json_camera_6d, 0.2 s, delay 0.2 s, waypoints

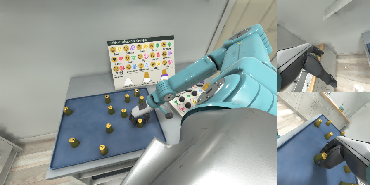R 5 148 622, 0 69 72, -99 8 -7, 25, tips 15 25 125, 21 65 126, 4 65 125. L -506 -35 5, 0 70 72, 79 44 -43, 96, tips 15 12 123, 21 -106 124, 4 -106 125. Base. Head -52 46. Camera 1405, 0 -69 -72
{"right": {"position": [0.005, 0.148, 0.622], "rotation": [0.102, 0.717, -0.690, -0.995, 0.075, -0.069], "gripper": 0.025, "thumb": [0.015, 0.025, 0.125], "index": [0.021, 0.065, 0.126], "middle": [0.004, 0.065, 0.125]}, "left": {"position": [-0.506, -0.035, 0.005], "rotation": [0.616, -0.566, 0.547, 0.787, 0.441, -0.430], "gripper": 0.096, "thumb": [0.015, 0.012, 0.123], "index": [0.021, -0.106, 0.124], "middle": [0.004, -0.106, 0.125]}, "base": [0.000, 0.000, 0.000], "head": [-0.907, 0.803]}

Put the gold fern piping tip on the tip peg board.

{"right": {"position": [0.006, 0.148, 0.622], "rotation": [0.102, 0.717, -0.690, -0.995, 0.075, -0.069], "gripper": 0.009, "thumb": [0.016, 0.040, 0.121], "index": [0.021, 0.056, 0.124], "middle": [0.004, 0.062, 0.123]}, "left": {"position": [-0.506, -0.035, 0.004], "rotation": [0.616, -0.567, 0.547, 0.788, 0.442, -0.428], "gripper": 0.096, "thumb": [0.015, 0.012, 0.123], "index": [0.021, -0.106, 0.124], "middle": [0.004, -0.106, 0.125]}, "base": [0.000, 0.000, 0.001], "head": [-0.907, 0.803]}
